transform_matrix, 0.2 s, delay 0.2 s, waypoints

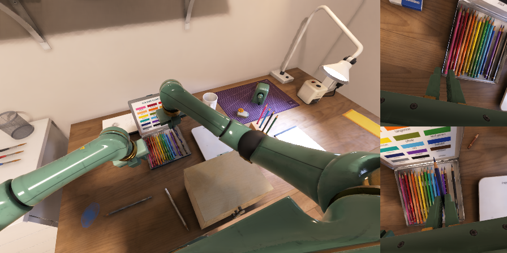R 562 -119 122, 23 2 -97, 11 -99 1, 6. L 477 38 82, 25 -18 -95, 3 -98 20, 12. Base. Head -22 50. Camera 135 -28 627, 59 -24 -77, -38 -93 0
right matrix: 0.967 0.113 0.228 0.562 0.112 -0.994 0.021 -0.119 0.229 0.005 -0.973 0.122; gripper: 0.006
left matrix: 0.969 0.033 0.246 0.477 0.080 -0.980 -0.182 0.038 0.235 0.195 -0.952 0.082; gripper: 0.012
base: 0.000 0.000 0.000
head: -0.387 0.873

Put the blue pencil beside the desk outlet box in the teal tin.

right matrix: 0.970 0.037 0.240 0.565 0.036 -0.999 0.008 -0.108 0.240 0.001 -0.971 0.058; gripper: 0.000
left matrix: 0.968 0.035 0.249 0.477 0.083 -0.980 -0.183 0.038 0.238 0.197 -0.951 0.082
